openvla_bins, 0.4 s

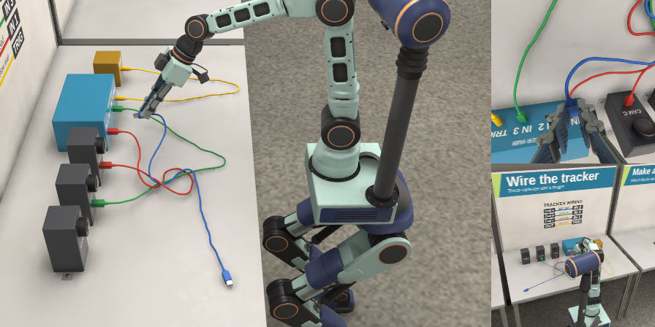R -271 -150 1721, -56 71 43, 23 63 -74, 15. Base. Camera 1988, 2 -76 -65

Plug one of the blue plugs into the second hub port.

105 139 170 128 151 149 0 128 128 128
